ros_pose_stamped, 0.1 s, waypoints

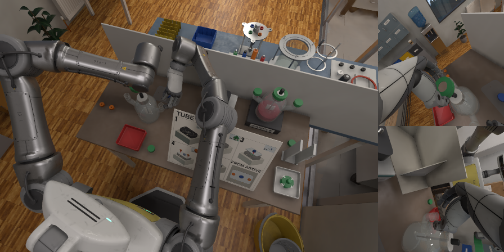R 583 61 180, -28 45 -85, -89 -45 5, 45, tips 14 20 134, 26 81 135, 7 81 135, -11 44 71. L 561 182 267, 0 0 -100, 0 -100 0, 50, tips 13 -16 134, 26 -82 135, 6 -81 135, -11 -47 60. Base. Camera 185 -205 931, 38 16 -91, 35 -94 -2
right_pose: {position: {x: 0.5829, y: 0.0609, z: 0.1803}, orientation: {x: -0.815, y: 0.510, z: 0.248, w: 0.123}}
right_gripper: {position: 0.0451}
right_thumb: {thumb_x: 0.0136, thumb_y: 0.0200, thumb_z: 0.1340}
right_index: {index_x: 0.0260, index_y: 0.0812, index_z: 0.1355}
right_middle: {middle_x: 0.0071, middle_y: 0.0814, middle_z: 0.1349}
right_ring: {ring_x: -0.0108, ring_y: 0.0436, ring_z: 0.0710}
left_pose: {position: {x: 0.5608, y: 0.1819, z: 0.2669}, orientation: {x: -1.000, y: 0.001, z: 0.002, w: 0.001}}
left_gripper: {position: 0.0497}
left_thumb: {thumb_x: 0.0129, thumb_y: -0.0157, thumb_z: 0.1340}
left_index: {index_x: 0.0259, index_y: -0.0818, index_z: 0.1353}
left_middle: {middle_x: 0.0065, middle_y: -0.0813, middle_z: 0.1352}
left_ring: {ring_x: -0.0109, ring_y: -0.0470, ring_z: 0.0600}
base: {forward: 0.0000, left: 0.0000, turn_left: 0.000}

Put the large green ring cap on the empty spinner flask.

right_pose: {position: {x: 0.5810, y: 0.0603, z: 0.1643}, orientation: {x: -0.773, y: 0.560, z: 0.277, w: 0.112}}
right_gripper: {position: 0.0445}
right_thumb: {thumb_x: 0.0138, thumb_y: 0.0202, thumb_z: 0.1341}
right_index: {index_x: 0.0259, index_y: 0.0806, index_z: 0.1356}
right_ring: {ring_x: -0.0108, ring_y: 0.0436, ring_z: 0.0711}
left_pose: {position: {x: 0.5616, y: 0.1737, z: 0.2429}, orientation: {x: -0.999, y: -0.040, z: 0.003, w: 0.000}}
left_gripper: {position: 0.0351}
left_thumb: {thumb_x: 0.0138, thumb_y: -0.0426, thumb_z: 0.1289}
left_index: {index_x: 0.0243, index_y: -0.0668, index_z: 0.1328}
left_middle: {middle_x: 0.0060, middle_y: -0.0695, middle_z: 0.1322}
left_ring: {ring_x: -0.0109, ring_y: -0.0464, ring_z: 0.0604}
base: {forward: 0.0001, left: -0.0001, turn_left: 0.000}
